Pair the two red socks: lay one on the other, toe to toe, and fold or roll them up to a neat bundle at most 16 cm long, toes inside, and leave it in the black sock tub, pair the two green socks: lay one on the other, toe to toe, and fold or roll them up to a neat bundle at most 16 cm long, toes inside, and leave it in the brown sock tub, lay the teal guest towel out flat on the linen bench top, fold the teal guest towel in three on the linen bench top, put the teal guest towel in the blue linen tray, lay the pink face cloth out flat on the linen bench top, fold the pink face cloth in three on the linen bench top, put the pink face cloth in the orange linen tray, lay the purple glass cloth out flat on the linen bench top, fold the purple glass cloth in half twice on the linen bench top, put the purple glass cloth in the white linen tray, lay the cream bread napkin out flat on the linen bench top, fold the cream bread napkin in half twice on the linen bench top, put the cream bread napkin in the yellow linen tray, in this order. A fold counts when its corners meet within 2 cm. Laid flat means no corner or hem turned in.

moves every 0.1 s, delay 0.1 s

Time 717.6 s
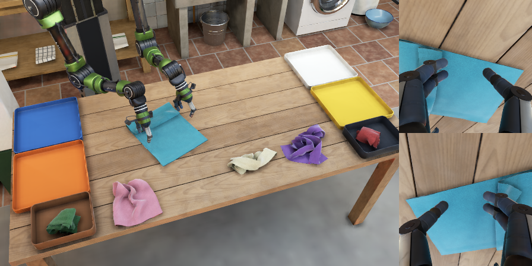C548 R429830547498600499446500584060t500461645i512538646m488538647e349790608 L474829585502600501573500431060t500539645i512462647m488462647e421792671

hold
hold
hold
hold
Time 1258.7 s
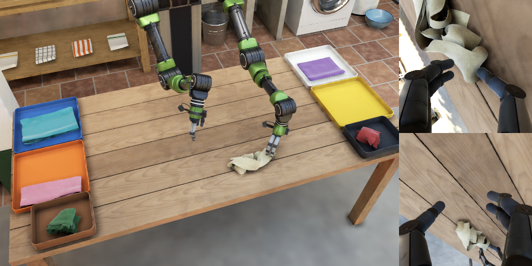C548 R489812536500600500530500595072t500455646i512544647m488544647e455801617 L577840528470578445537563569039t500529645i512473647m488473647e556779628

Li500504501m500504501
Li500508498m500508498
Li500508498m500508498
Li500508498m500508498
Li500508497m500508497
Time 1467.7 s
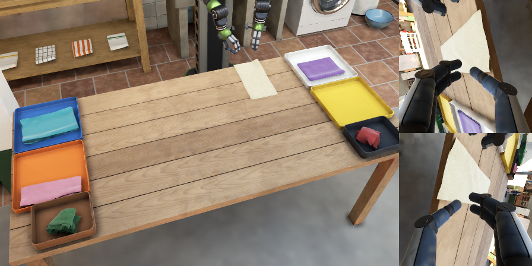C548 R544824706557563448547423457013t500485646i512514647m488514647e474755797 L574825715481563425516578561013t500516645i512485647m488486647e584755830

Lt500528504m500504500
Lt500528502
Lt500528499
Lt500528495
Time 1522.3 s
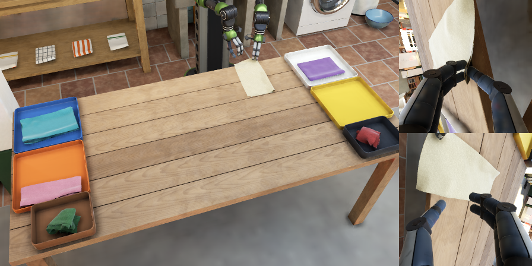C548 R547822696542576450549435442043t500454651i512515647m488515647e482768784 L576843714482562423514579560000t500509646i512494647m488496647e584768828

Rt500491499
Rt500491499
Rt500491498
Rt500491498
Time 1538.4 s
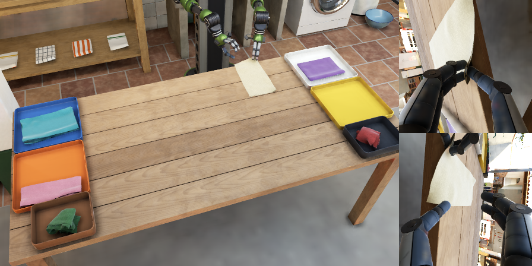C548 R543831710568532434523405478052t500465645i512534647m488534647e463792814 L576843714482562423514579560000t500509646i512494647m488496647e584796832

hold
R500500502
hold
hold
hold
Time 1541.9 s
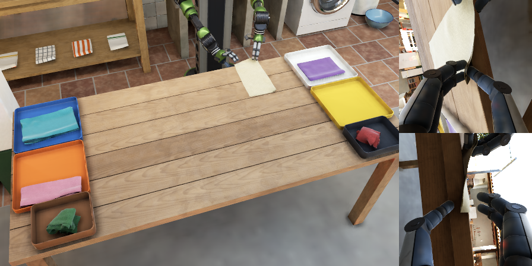C548 R546850709572494430496400504039t500471645i512527647m488528647e464793812 L576843714482562423514579560000t500509646i512494647m488496647e584796832

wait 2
R501499500t500507501i500492500m500492500
R502498499t500502500i500498500m500498500
Rt500510497i500491498m500491498
Rt500505500i500495500m500495500
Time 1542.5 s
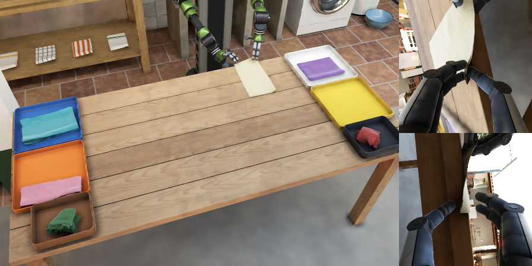C548 R546850709572494430496400504032t500475646i512524647m488524647e464793811 L576843714482562423514579560000t500509646i512494647m488496647e584796832

hold
Rt500501502i500497501m500497501
R500499501t500504499i500496499m500496499
Rt500515494i500488496m500488496
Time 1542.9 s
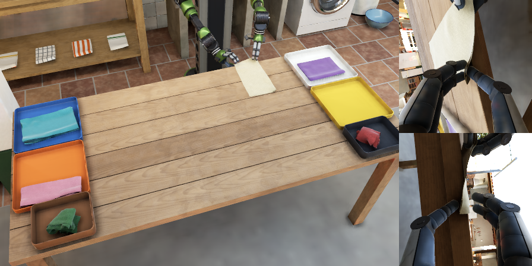C548 R547850709572494430496400504022t500480645i512519647m488519647e464793811 L576843714482562423514579560000t500509646i512494647m488496647e584796832

Rt500505498i500496499m500496499
Rt500499502i500500501m500500501
R501498500t500497503i500500502m500500502
R501497499t500500502
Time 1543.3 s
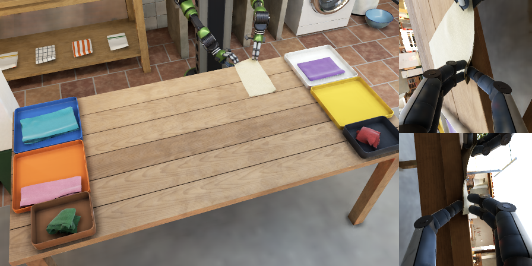C548 R547850709572494430496400504009t500487643i512513645m488513645e464793811 L576843714482562423514579560000t500509646i512494647m488496647e584796832

R502496498t500503501i500496501m500496501
R501497497t500504500i500496500m500496500
Rt500504500i500495500m500495500
R500498498t500505500i500495500m500495500
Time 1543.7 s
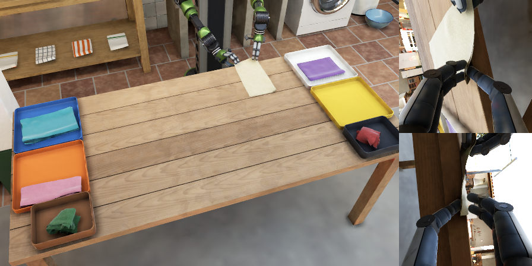C548 R547849708572494430496400504006t500488645i512510647m488511647e464793811 L576843714482562423514579560000t500509646i512494647m488496647e584796832

Rt500504500i500495500m500495500
Rt500505500i500495500m500495500
Rt500506500i500494500m500493500
Rt500504499i500494499m500492499
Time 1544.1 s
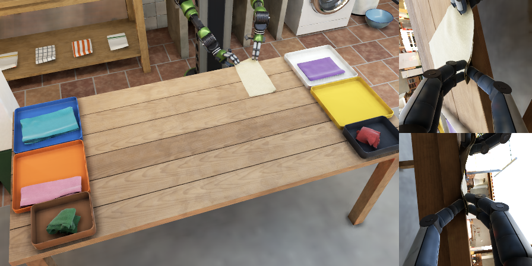C548 R547849708572494430496400504000t500491646i512506647m488508648e465793811 L576843714482562423514579560000t500509646i512494647m488496647e584796832

Rt500505498i500495498m500494498
Rt500510496i500492497m500490496
Rt500513495i500490496m500489495
hold
hold
R501500500
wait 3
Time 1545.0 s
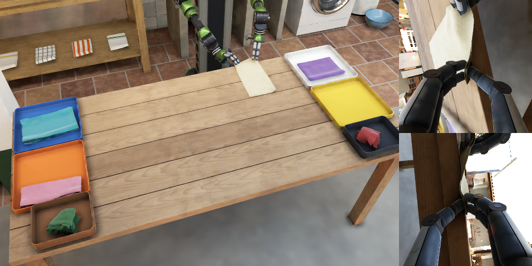C548 R547849708572494430496400504000t500492647i512506648m488507649e465793811 L576843714483562423514579560000t500509646i512494647m488496647e584796832

hold
R501499499501500500500 L500500500499500501500
R501498499502499501500
R501496499504499501500 L500500501498499502500
R501495499506499502500 L500499501498499503500
R501493499507499502500 L500498501497498504500
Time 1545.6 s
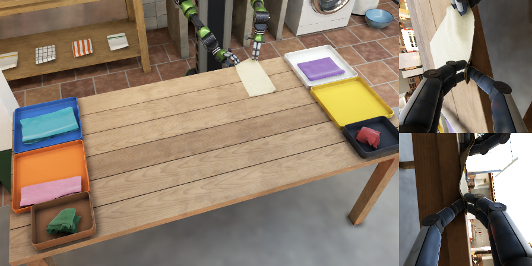C548 R547848708572496431497400502000t500492647i512505648m488507649e465793811 L576843714482561423513579559000t500509646i512494647m488496647e584796833

R500491499509499502500 L499497500496498505500
R500488498510499503500 L499496500495498505500
R500486498512499504500 L499494500494498506500
R500485498513498504500t500510496i500491496m500491496 L499493500494498507500
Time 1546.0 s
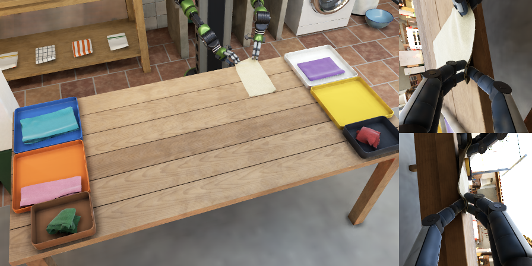C548 R547846707573504432499400493000t500493647i512505648m488506648e465793812 L576842714481557420508582556000t500509646i512494647m488496647e583796835

R500484498513498504500t500507497i500493497m500493497 L499491500494498507500
R501481495513499504500 L500489498493498508500
R502479493512499504500 L501487496492497508500
R503478490511500503500 L502486493492497509500
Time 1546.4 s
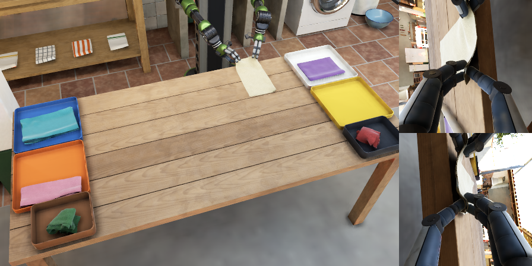C548 R548841706574517434504402479000t500492647i512506648m488506648e466793812 L575839713479550416500586551000t500509646i512494647m488496647e583795837

R503479488510500503500 L503485492493497508500
R504480486510500503500 L503484490493497508500
R505480485510500503500 L504483489494498508500
R505481484510500503500 L504483487497498507500
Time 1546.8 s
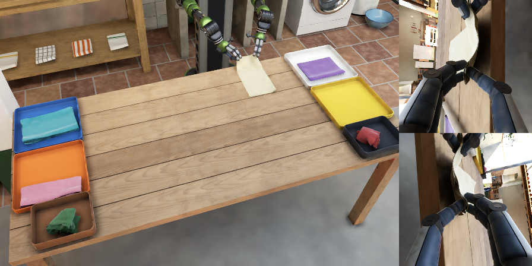C548 R549835703573528437508406467000t500492647i512506648m488506648e469795808 L576835710477541411491590543000t500509646i512494647m488496647e582795838

R506482484509500503500 L505484486500499505500
R506483483509500503500 L505484484504499504500
R506484482509500503500 L505485483506499503500
R506485481508500503500 L506486481507500503500
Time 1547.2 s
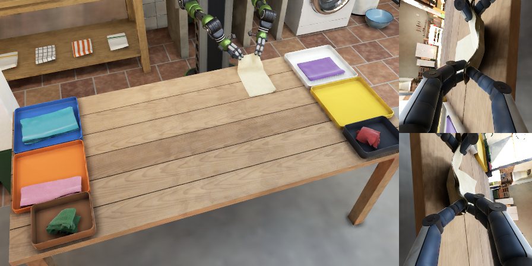C548 R551830697572537441511410458000t500492647i512506648m488506648e473796800 L578829706476538411484589542000t500509646i512495647m488496647e582796834

R506486481508500502500 L506487481508500503500
R505487481508500502500 L506488480508500503500
R505488481508500502500 L506488480508500502500
R505490483506500502500 L506490483506500502500
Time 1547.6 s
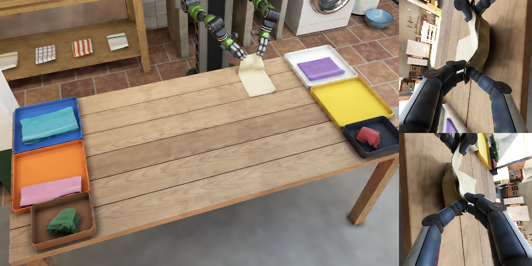C548 R553825691570544444513415449000t500492647i512506648m488506648e478797790 L580826699475544414481585549000t500509646i512495647m488496647e583797824

R504492487505500502500 L505492486505500501500
R503494491 L503494490504500501500
R502496494503500501500 L502495493
hold
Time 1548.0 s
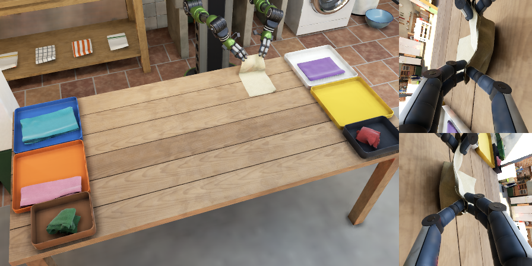C548 R554823686569549447515418444000t500492647i512506648m488506648e481796783 L582823694474549417479581554000t500509646i512495647m488496647e585796815

hold
hold
hold
hold
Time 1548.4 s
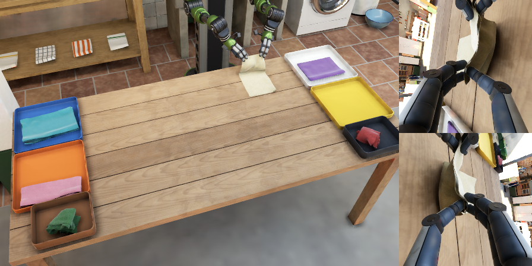C548 R554823685569550448515419443000t500492647i512506648m488506648e482796781 L582823693474550417479581555000t500509646i512495647m488496647e585796813

R500500501
L500500501
Re500496500 Le500496499
Re500492500 Le500492500
Re500488501 L499500501e500488501
R500500501e499485501 Le500485501
Re499482501 Le500482501
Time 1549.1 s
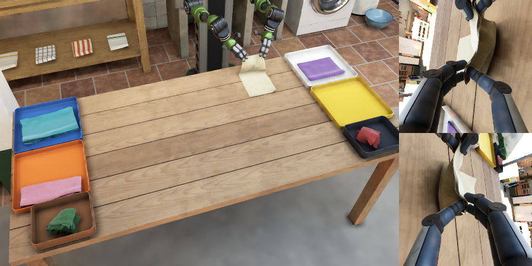C548 R554823685569550448515419443000t500492647i512506648m488506648e482794781 L582823693474550417479581555000t500509646i512495647m488496647e585794814

Re499480502 L500500501e500480501
Re499477502 Le500477501
Re499475501 Le500475500
R499500501e500473501 Le500473500
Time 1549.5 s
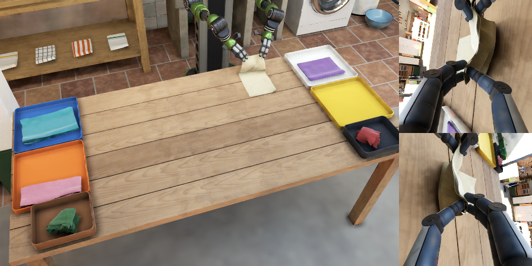C548 R555823685569550448515419443000t500492647i512506648m488506648e482788782 L582823693474550417479581555000t500509646i512495647m488496647e585788814

Re500472500 Le500472499
Re500472499 Le500472499
Re501472499 Le500472498
Re501472498 Le500472497
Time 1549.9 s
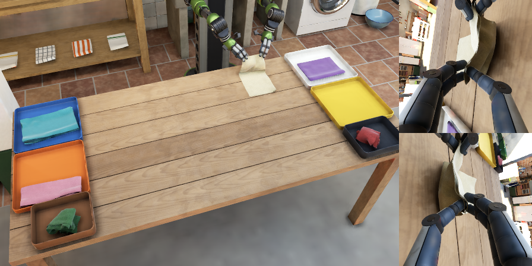C548 R554823685569550448515419443000t500492647i512506648m488506648e482779782 L582823693474550417479581555000t500509646i512495647m488496647e585779815

Re501472497 Le501472496
Re502472497 Le501472496
Re502472496 Le501472495
Re502472495 Le501472494
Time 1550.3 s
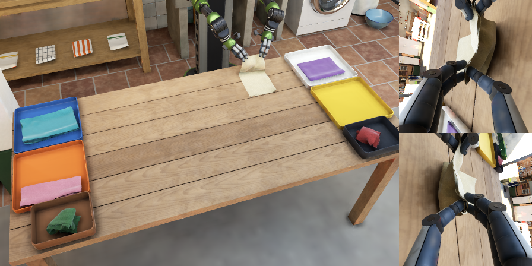C548 R554823685569550448515419443000t500492647i512506648m488506648e482770782 L582823693474550417479581555000t500509646i512495647m488496647e585770814

Re503472494 Le501472494
R500499501e503472494 Le501472493
Re503472493 Le501472492
Re503472492 Le501472491
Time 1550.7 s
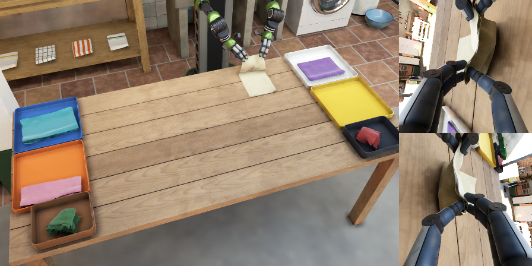C548 R554823685569550448515419443000t500492647i512506648m488506648e483761781 L582823693474550417479581555000t500509646i512495647m488496647e585762813

Re503475493 Le501475492
Re503480494 L500498501e501479492
Re502484495 Le501484494
R500498501
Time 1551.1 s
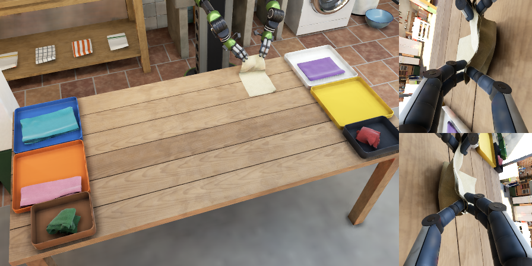C548 R554823685569550448515419443000t500492647i512506648m488506648e484753778 L582823693474550417479581555000t500509646i512495647m488496647e586753810

Re502491497 Le501491496
hold
hold
R499499501
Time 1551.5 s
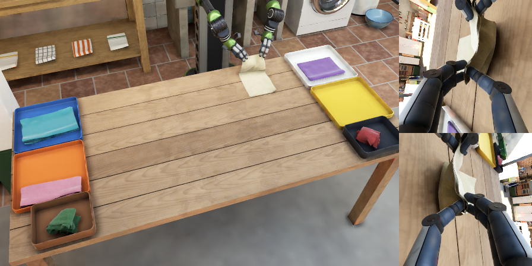C548 R555823685569550448515419443000t500492647i512506648m488506648e484750778 L582823693474550417479581555000t500509646i512495647m488496647e586750809

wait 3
L499499501
R500499502 L499499502 B501500500
R499499503 L499499503 B502500500
R499499504 L499499504 B503500500
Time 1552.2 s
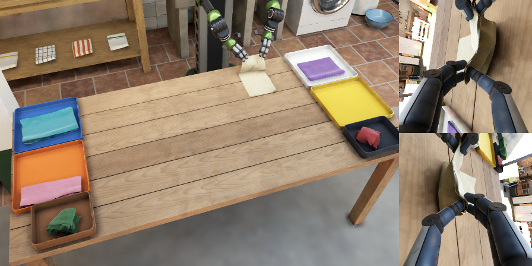C548 R554823685569550448515419443000t500492647i512506648m488506648e484750777 L582823693474550417479581555000t500509646i512495647m488496647e586750809

R499499505 L499499505 B503500500
R498499506 L498499506 B504500500
R498499507 L497499507 B505500500
R497499509 L497499508 B507500500
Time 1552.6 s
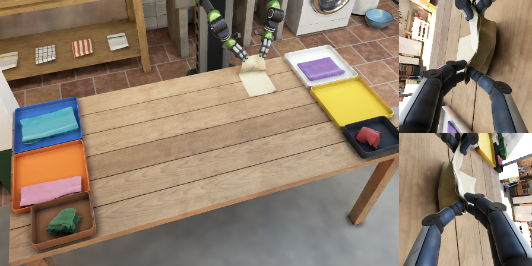C548 R554823685569550448515419443000t500492647i512506648m488506648e484750777 L582823693474550417479581555000t500509646i512495647m488496647e586750809

R497500510 L497499509 B507500500
R497500510 L497500510 B508500501
R497499511 L497500512 B509500501
R496499513 L496499513 B510500500
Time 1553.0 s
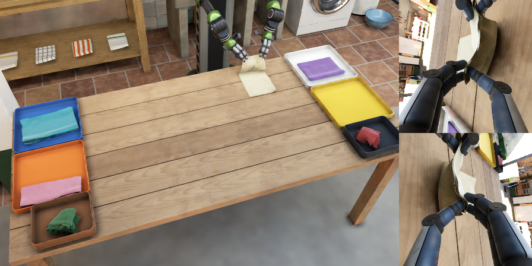C548 R555823685569550448516419443000t500492647i512506648m488506648e484750777 L582823693474550417479581555000t500509646i512495647m488496647e587750809

R496499514 L496499513 B510499500
R495500515 L496499515 B510499500
R495499515 L495499516 B511500500
R495500517 L495499517 B512500500
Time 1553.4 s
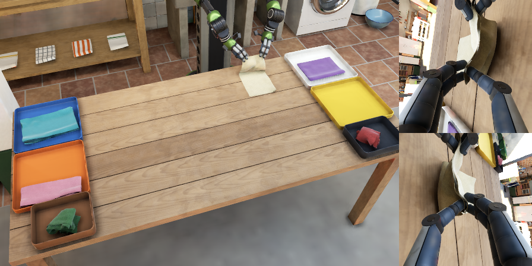C548 R554823684569550448516419443000t500492647i512506648m488506648e483751776 L582823692474550417479581555000t500509646i512495647m488496647e587751809

R496499517 L495499517 B513500501
R495499518 L495500518 B514500501
R494499519 L494500518 B514500500
R494499519 L494500519500501500500 B514500500
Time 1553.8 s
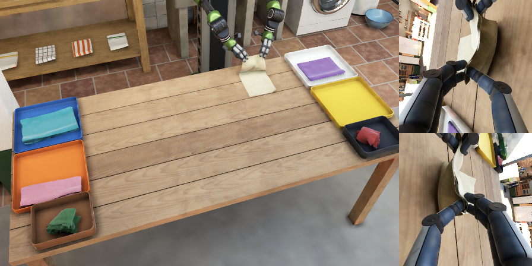C548 R555822684569550448516419443000t500492647i512506648m488506648e482751776 L582823692475550417479581555000t500509646i512495647m488496647e588751809

R493500521 L493499520 B515500500
R493499521 L493499522 B516499501
R494500521 L494499521 B516499501
R494500521 L494500521 B516500500
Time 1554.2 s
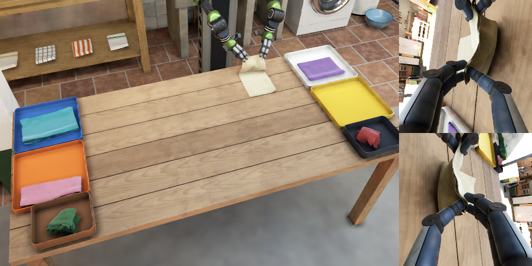C548 R555822684569550448516419443000t500492647i512506648m488506648e481751775 L582823692474550418479581556000t500509646i512495647m488496647e589751809

R494500522 L493499522 B516500500
R493499524 L493499523 B516500501
R493499524 L493499524 B517500501
R493499524 L493499523 B517500500
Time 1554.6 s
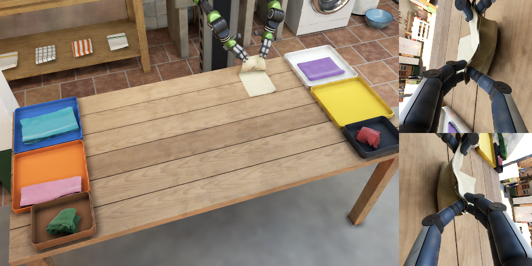C548 R555823684569550448516419443000t500492647i512506648m488506648e480750774 L582823692474550418479580556000t500509646i512495647m488496647e590750809

R493499523 L493500523 B517500500
R493499523 L493500523 B517500500
R493500523 L493500523 B517499501
R493500523 L493500523 B517499501
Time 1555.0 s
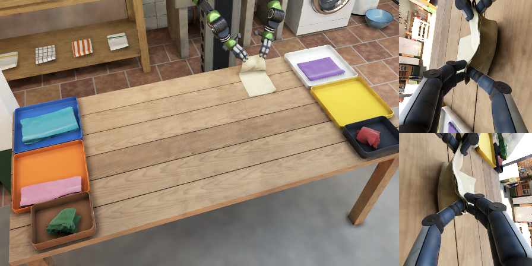C548 R555822684569550448516419443000t500492647i512506648m488506648e479749772 L582823692474550417479581556000t500509646i512495647m488496647e592749808

R492500523 L493499523 B517500500
R493499523 L493499523 B517500500
R494499523 L493499523 B517500501
R494500523 L493500523 B517500501
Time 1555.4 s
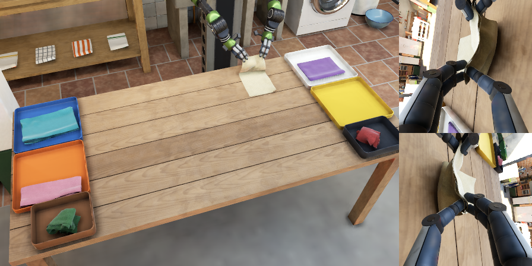C548 R555823684570550449516419443000t500492647i512506648m488506648e477747770 L582823692474550417479581556000t500509646i512495647m488496647e594747808

R493500522 L494500522 B516500500
R493500522500501500500 L494500521 B516499500
R493499521 L493499521 B515499500
R493500521 L493499521 B515500501
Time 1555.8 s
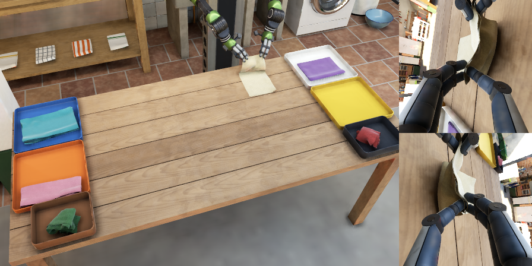C548 R555823684569550448516419443000t500492647i512506648m488506648e474745768 L582823692474550417479581555000t500509646i512495647m488496647e596745807

R494500520 L494500520 B515500501
R495500520 L495500519 B514500500
R495499518 L495500518 B513500500
R494500518 L495500518 B513500500
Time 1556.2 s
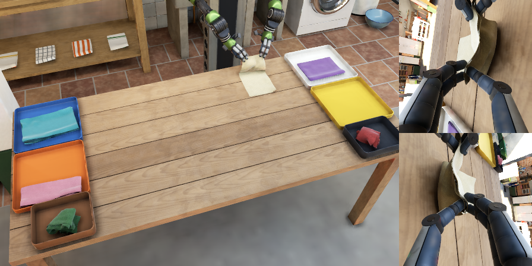C548 R555823684569550448516419443000t500492647i512506648m488506648e471743765 L582823692475550417479580556000t500509646i512495647m488496647e599743806

R494499517 L494500518500501500500 B513500500
R495500517 L495500517 B512500500
R496500515 L495499515 B511500501
R496500515 L496500514 B510500501
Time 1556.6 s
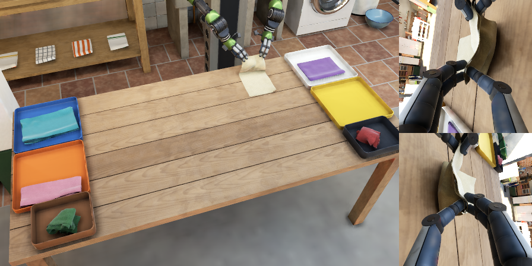C548 R555823685569550448516419443000t500492647i512506648m488506648e469741762 L582823693474550418479581556000t500509646i512495647m488496647e603741805

R496500514 L496500513 B510500500
R496500513 L496500513 B509499500
R496500511 L497500512 B508499500
R496500510 L497499510 B507500500
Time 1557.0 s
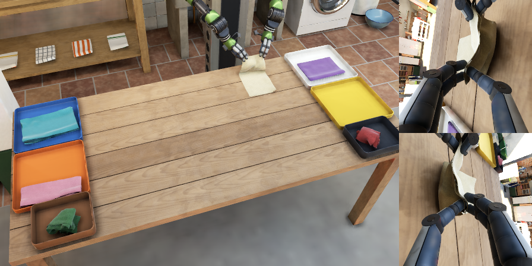C548 R554823685569550448516419443000t500492647i512506648m488506648e465739758 L582823693474550418479580556000t500509646i512495647m488496647e607739804

R497499509 L497499509 B507500500
R498499508t500507497 L498500508 B506500500
R499499507 L498500507 B505500500
R498500506 L498500506 B504500501
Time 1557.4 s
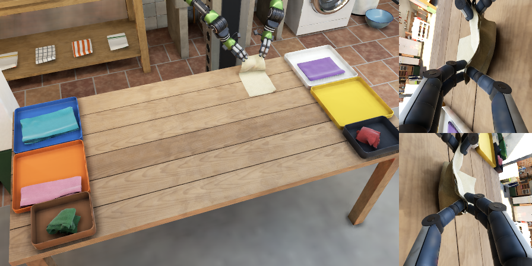C548 R554822685569550448516419443000t500492647i512506648m488506648e463738755 L582823693474550418479581556000t500509646i512495647m488496647e610738803

R499500505 L498500505 B503500501
R499500504 B502500500
L499500503
hold
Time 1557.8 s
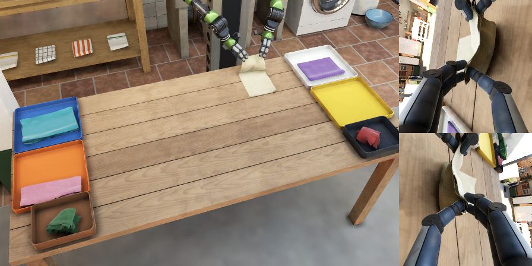C548 R554822685569550448516419443000t500492647i512506648m488506648e462737753 L582823693474550418479581556000t500509646i512495647m488496647e612737803

hold
hold
R500500500
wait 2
R500499498501500500500 L500499498501500500500
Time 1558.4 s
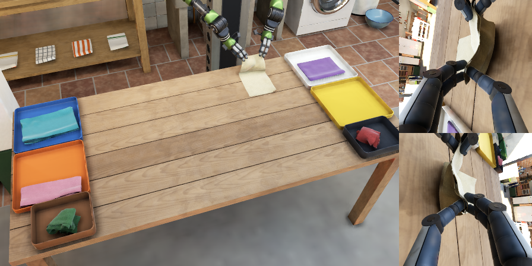C548 R554822686569550448516419443000t500492647i512506648m488506648e461737753 L582823694474550418479581556000t500509646i512495647m488496647e612737803

R501498496 L501498496502500501500
R502497493503500501500 L502497493503500501500
R502496490504500502500 L503497491504500501500
R502496487506500502500 L504496487505500501500
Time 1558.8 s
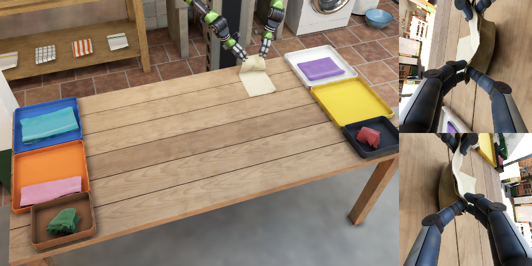C548 R555822684569551449516420442000t500492647i512506648m488506648e463738753 L582822693474552419479579557000t500509646i512495647m488496647e610737803

R503495485507500502500 L505495484507500502500
R504495481508500502500 L506495481508500503500
R505495478510500503500 L506494478510500503500
R505496475511500504500 L507495475511500504500
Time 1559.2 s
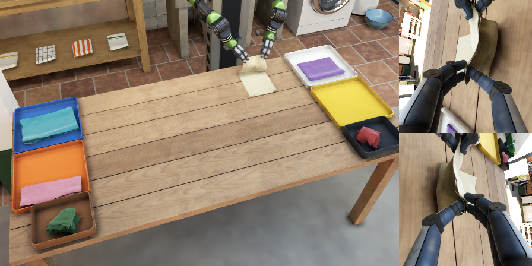C548 R556821680568557453518426436000t500492647i512506648m488506648e470740755 L583821688473557423477574563000t500509646i512495647m488496647e606740799

R506496472513500504500 L508496471513500504500
R506497469514500504500 L509497470514500504500
R506498468514500504500 L508498470514500504500
R506500468515500505500 L508500470515500504500
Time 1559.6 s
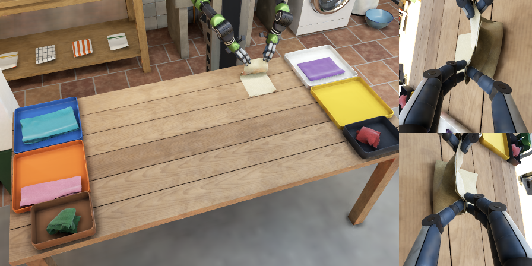C548 R557820671565566462521436426000t500492647i512506648m488506648e480745750 L586820679470566431474564573000t500509646i512495647m488496647e602745788

R506502469516500505500 L507503470516500505500
R506504470517500506500 L507505470517500505500
R506507470517500506500 L507507471517500505500
R506509471517499506500 L507509472517500505500
